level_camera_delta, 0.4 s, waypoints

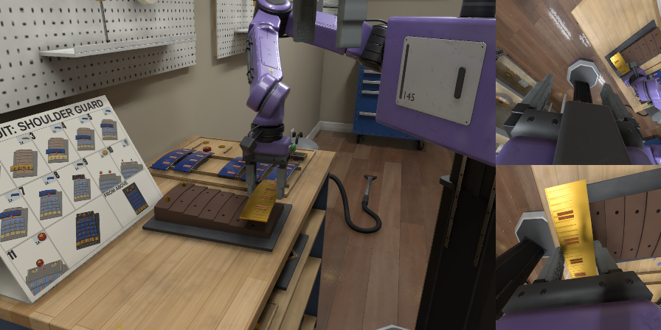R 42 371 804, 0 100 0, -96 0 29, 56. L 95 28 522, 0 100 0, -36 0 93, 94. Base. Camera 462, 0 36 93, 100 -1 0

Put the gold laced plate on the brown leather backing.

R503530500500500500488 L500500500 B500500500
